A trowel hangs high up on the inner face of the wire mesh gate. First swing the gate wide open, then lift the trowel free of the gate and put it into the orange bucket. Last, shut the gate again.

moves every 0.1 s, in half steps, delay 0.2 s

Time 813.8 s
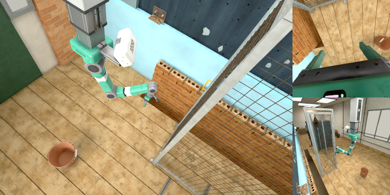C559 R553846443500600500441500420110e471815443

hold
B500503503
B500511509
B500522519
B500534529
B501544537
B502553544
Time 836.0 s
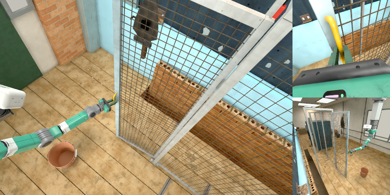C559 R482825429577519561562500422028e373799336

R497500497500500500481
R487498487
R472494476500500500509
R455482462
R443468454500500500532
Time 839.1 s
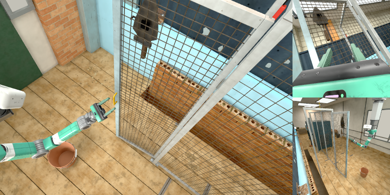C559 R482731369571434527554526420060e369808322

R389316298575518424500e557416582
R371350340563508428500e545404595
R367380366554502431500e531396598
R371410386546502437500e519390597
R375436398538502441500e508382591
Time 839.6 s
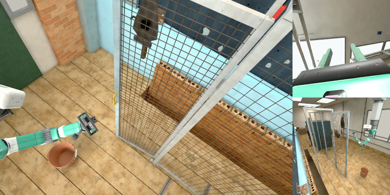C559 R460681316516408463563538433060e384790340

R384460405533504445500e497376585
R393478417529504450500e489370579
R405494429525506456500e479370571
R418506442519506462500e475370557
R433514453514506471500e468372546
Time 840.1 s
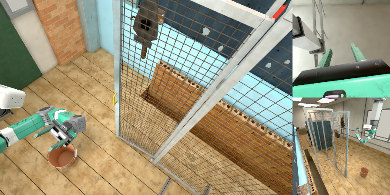C559 R429666290472428437578521441060e385761362

R446518466510504476500e460378539
R459518476506500483500
R470518484502498486500
R477518488501496490500
R484516497500494494500
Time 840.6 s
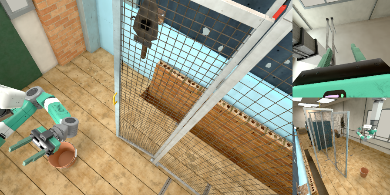C559 R412669280453445431580508440060e378733373

R491514501497492497500
R497510503497490497500
R499508504496490499500
R502506507496490499500
R502506507496490499500
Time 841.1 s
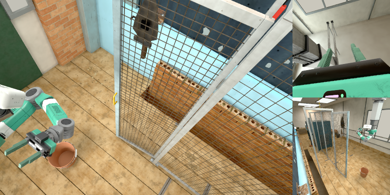C559 R408673278455446429583502445060e375737374

R502504507498492499500
R503504505497494501500
R501502503498496499500
hold
hold
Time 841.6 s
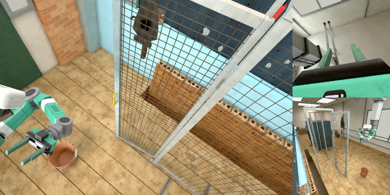C559 R409674280460444427588501452060e372740375

hold
B503500504
B508501511
B515503521
B522505531
B529505541
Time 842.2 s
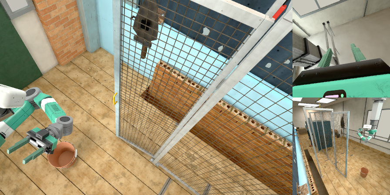C559 R410674282461444427589500453060e371741377

B536505549
B542505557
B548504564
B553502570
B558499575
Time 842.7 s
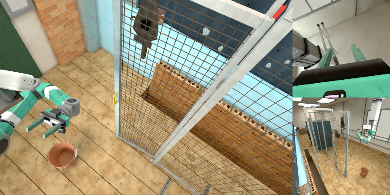C559 R420674307473444421595500468060e368741394

B561495579
B564492582
B565489584
B565484584
B563480583
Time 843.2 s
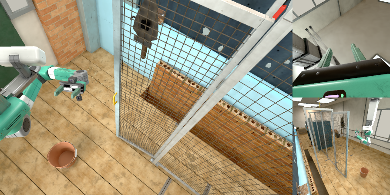C559 R436674351496444417600500495060e361741421

B558477580
B553475576
B549474573
B543475567
B538475561
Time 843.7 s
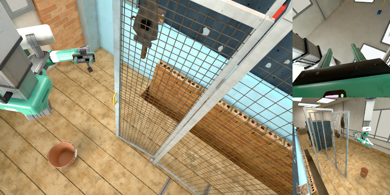C559 R447674398521444420597500525060e355741442

B531477553
B524479544
B519483536
B514488526
B508492517
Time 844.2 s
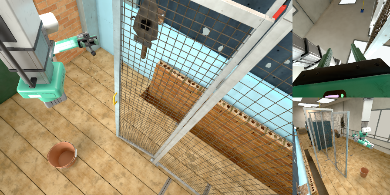C559 R451674429537444426589500545060e352741452

B503496507
B506494501
B514485499
B525474500
B534465500
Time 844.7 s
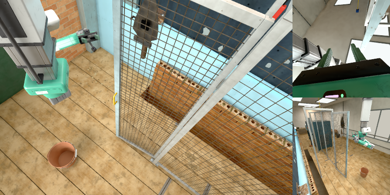C559 R451674436541444428587500550060e351741455

B539458500
B542455500
B542456501
B538460501
B532466500
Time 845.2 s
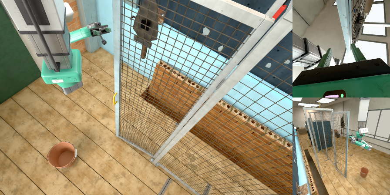C559 R467674457541444428587500549060e366741475

B524475500
B513486500
hold
hold
hold
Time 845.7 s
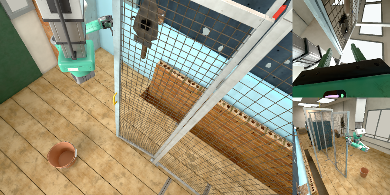C559 R480674475541444428587500550060e379741493

hold
hold
R513500494498502499500
R526498483496506499503
R550496470492510498500
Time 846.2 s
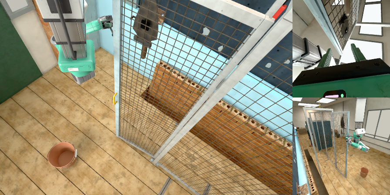C559 R479674474541444428587500550060e379741493

R567496461489514496494e576514544
R583496453487518494500e597516551
R593496448485520493500e616522550
R596494445483520494500e631524543
R594494444485518495497
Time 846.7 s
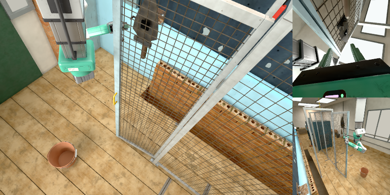C559 R493673466532438428592500540057e395743501

R586494442487516496500
R573492438489514496500
R553490435492510498500e592510503
R539488433496504499497e570502500
R525490435
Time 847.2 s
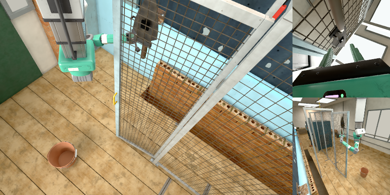C559 R515672451517428433597500525054e428750508

R518492439499500502500
R514494446
R511496453
R509500459e529504495
R509502465500500500497
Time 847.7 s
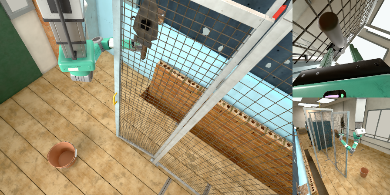C559 R522669434515427434597500522051e444752507

R506500475
R503500484
R502500492
hold
hold
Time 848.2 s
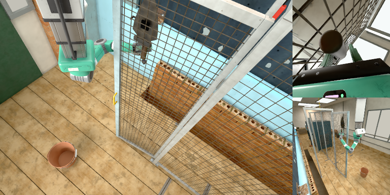C559 R524669426515427434597500522048e450753505

R500500500500500500460
R500500500500500500460
R500500500500500500460
R500500500500500500470
hold
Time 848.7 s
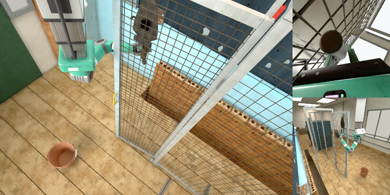C559 R524669425515427433597500522030e450753505

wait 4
R500494500
R500488500
R500478500501500503500
R500472500
R500464500501500504500
R501464498503500505500
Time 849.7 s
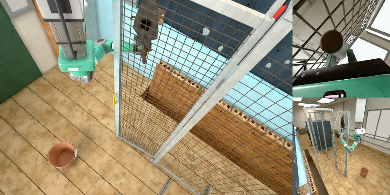C559 R524667425516427433597501522030e451752505

R501468498504500508500e490458511
R504476499506500513500e479454514
R505482497509500518500e470446513
R505486497510500520500e462440513
R506490496510500522500e459434510
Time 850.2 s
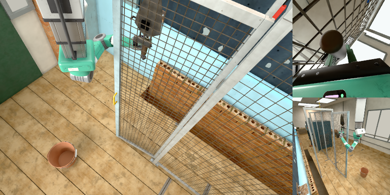C559 R524660425521431431597507522030e449742508

R508494496512500523500e460434506
R508498496512500521500
R509500497510500520500e461430498
R510502495510500520500e462430494
R510506495510500520500e463430490
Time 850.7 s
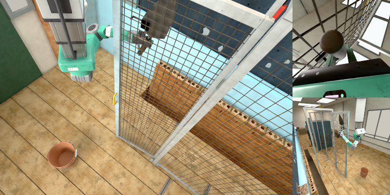C559 R526658424534445424594524525030e438724510

R511510493511500518500e470438488
R513514492509500518500
R519514494508500515500
R520514496505500512500
R523510506502502507500
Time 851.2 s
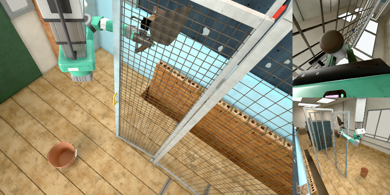C559 R529660423543461419588539528030e428706507

R524504516501500503500
R522500535
R515502551497498497500e497504501
R502502570492500491500e487518506
R492504582491500489500e480530508
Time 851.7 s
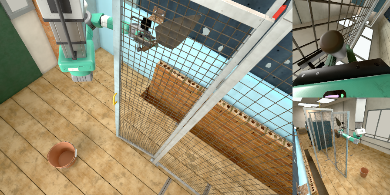C559 R535663426546468417585544530030e429700505

R487506586493498489500e478538510
R483506583493498489500e480536508
R486504563494500492500e487528506
R490502543496500494500
R496498520497500497500
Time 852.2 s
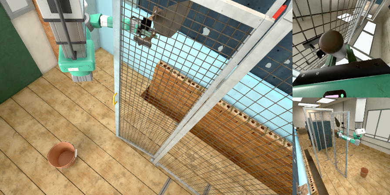C559 R533665446543460419588538528030e424706507

hold
hold
R501498498499500497500
hold
R496500505501498498500
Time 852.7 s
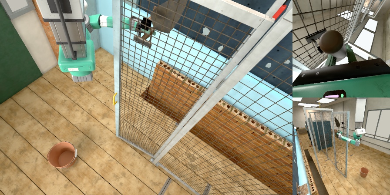C559 R532665452542458419589537527030e423708508

R491502514503492499500
R481508527506482496500
R469514544509472492500
R459522562513464492500e406508480
R450526576516456490500
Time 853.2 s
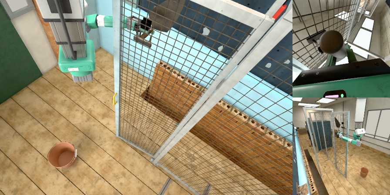C559 R529667456548460422587534536030e418709507

R443528585518452491500
R442528586520450492500
R442528586520450492500e401518449
R442526588520450490500
R440530586518452491500
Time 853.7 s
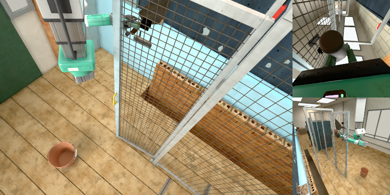C559 R516674476575468442566519573030e391712499

R440536586515452492500
R440550581511454497500e429536441
R440566579508454502500e429528433
R440586575499456508500e438528431
R441602571493460515500e443530431
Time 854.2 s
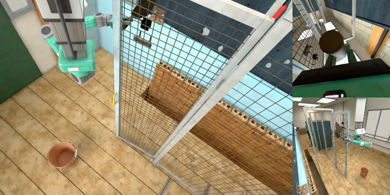C559 R500685499592471474529505596030e369719485

R440612567491464516500
R438618568490464518500
R438618566488462517500
R438616566490462518500
R436618567491462516500
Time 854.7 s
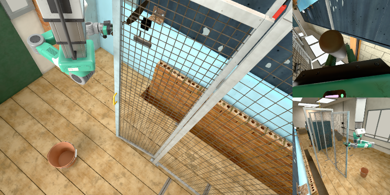C559 R485714517599486510492512599030e355725467

R436618567491462516500
R434618567491462516500
R434618567491462516500
R432618566491462516500
R433616564490462518500
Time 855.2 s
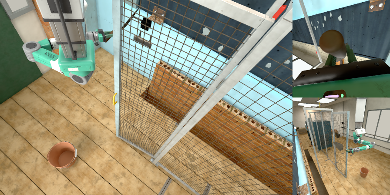C559 R468745535590506543456516589030e349731456

R431618564492462518500
R431618564493462516500e508570494
R431616562493462516500e514584496
R431618564493462516500e519586500
R431618562493464516500e524584504
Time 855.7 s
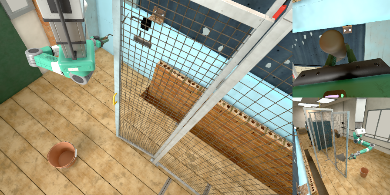C559 R450777552567526570426513566030e349742453

R435618559493462516500e530586505
R447616546489462513500e537590508
R467618531486462510500
R493622508482460505500
R519622487477460499500
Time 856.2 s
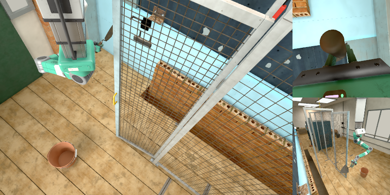C559 R434809566534543583407505536030e355761456

R541624471474460496500e580606505
R551624466473460493500
R557626460473458493500
R556628457473458493500
R559626456473458493500e609578502
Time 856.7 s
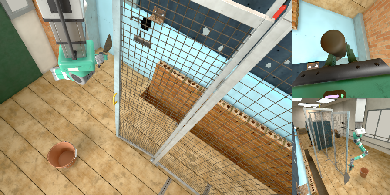C559 R441842561503564577400509497030e373786459

R559626456473460491500
R561626455473460491500
R559626454473458493500
R557618453475460494500
R552602458478466495500
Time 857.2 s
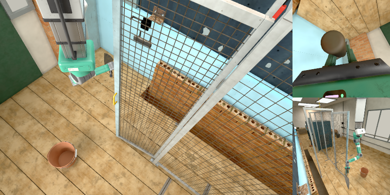C559 R454876549481583552410507457030e401804461

R539578471485474495500
R530554480490482497500
R516528490496490499500
R506510496
R502500501
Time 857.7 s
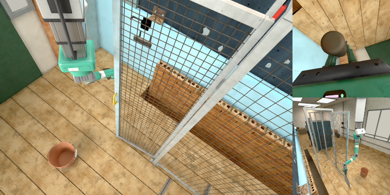C559 R465898540474592529424500435030e424805467

hold
R501496503505500504500
hold
hold
hold
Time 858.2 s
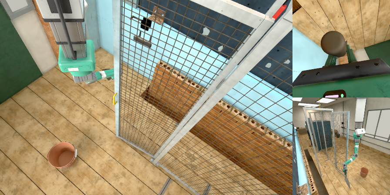C559 R465899539473592530425500434030e426805468

hold
R499498502503500503500 B500501500
B498503500
R499496502 B494506500
B489511500
B485517500
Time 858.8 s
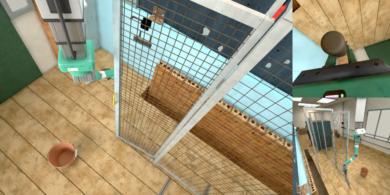C559 R464899539473591530425500434030e425805467

B480521500
B476525500
R503498499504500501500 B472530499
B468533499
B464537499
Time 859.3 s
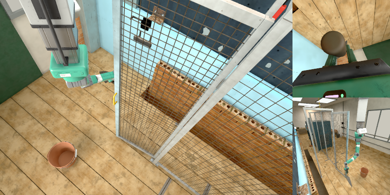C559 R456899527473591530425500434030e418805457

B462541500
B459544500
B456546500
B453549499
B451551499
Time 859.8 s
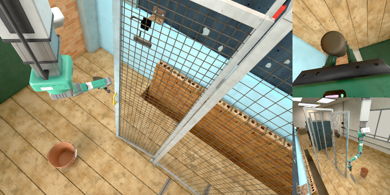C559 R439898504473591531425500434030e402805435

B450552499
B449554499
B448555500
B448555500
B448554499
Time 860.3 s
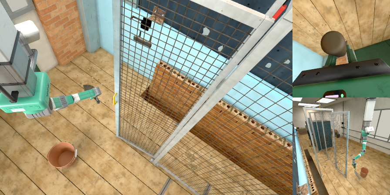C559 R417899473473591531425500434030e380805405

B447554499
B449553499
B450552500
B451551500
B454548499
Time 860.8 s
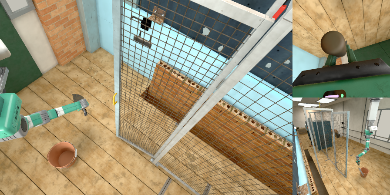C559 R395899441473591531424500435030e357806372

B456546499
B459542499
B462540500
B466536500
B468532500
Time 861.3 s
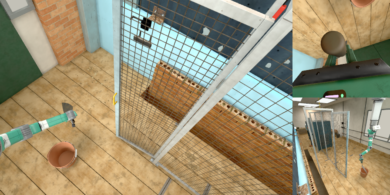C559 R375899413473591531424500435030e337805344

B472528499
B477525499
B482520500
B485515500
B489510500
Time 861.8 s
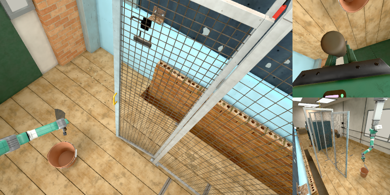C559 R362899396473591531424500435030e323806326

B494506500
hold
hold
hold
hold
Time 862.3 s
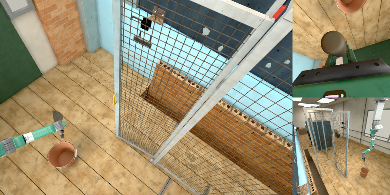C559 R359899392473591531424500435030e319806320

hold
R501502492501498498500
R500508479497494495500
R498518461495488490500
R498524449492482485500
R498534430488478479500
